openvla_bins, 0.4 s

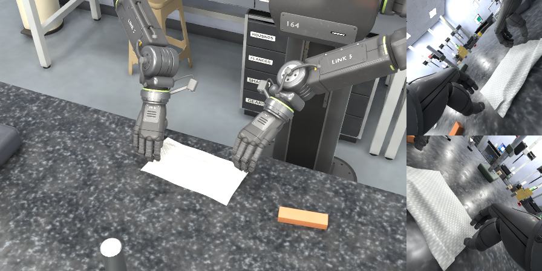R -103 34 1121, -1 70 71, -17 70 -69, 28, tips 12 19 105, 17 60 105, 3 59 105, -11 60 102, -23 61 92. L 90 54 1055, -16 85 50, 72 -25 65, 28, tips 13 -19 104, 18 -59 105, 3 -59 105, -11 -60 102, -23 -61 92. Camera 836, 0 -72 -70

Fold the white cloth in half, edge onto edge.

125 131 121 127 106 109 89 128 128 128 128 128 128 128 128 128 128 128 128 128 128 128 120 151 110 145 181 146 87 128 128 128 128 128 128 128 128 128 128 128 128 128 128 128
